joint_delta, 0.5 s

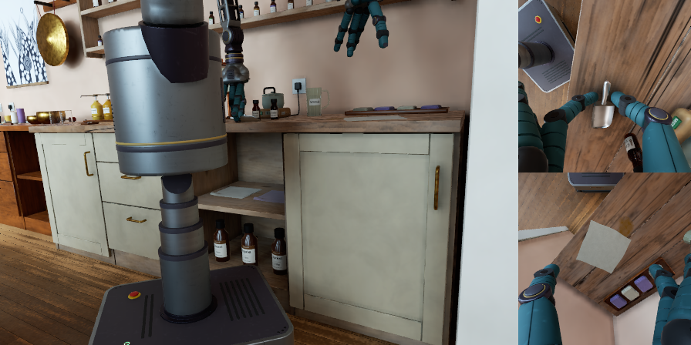R joints -22 51 2 76 -22 63 -55, 749 81 1176, 0 0 -100, 0 100 0, 202, tips 0 -119 232, 37 164 207, 0 116 235, -37 164 207. L joints 31 27 -15 142 -105 8 -58, 313 448 929, 1 0 -100, 48 88 0, 27, tips 0 29 232, 37 -165 206, 0 -26 234, -37 -164 207. Torso joints 240. Camera -14 -1203 992, 24 95 -20, 97 -25 -5

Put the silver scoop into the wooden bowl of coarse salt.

Rt500500500i500500500r500500500 L501502499499501497498483t500491500i500500500m500510500r500500500
